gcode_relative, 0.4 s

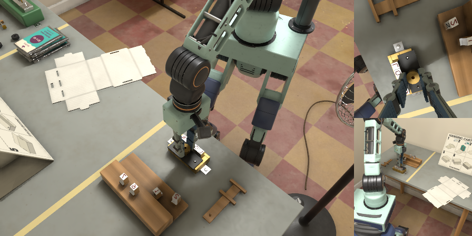R 522 -17 869, 0 0 -100, 93 -37 0, 25. Base. Camera 918 164 1557, -54 -28 -79, -46 89 0

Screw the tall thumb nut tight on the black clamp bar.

G91 G1 X0.4 Y-0.9 Z1.0 A-0.4 B-0.2 C-4.0 S0.3
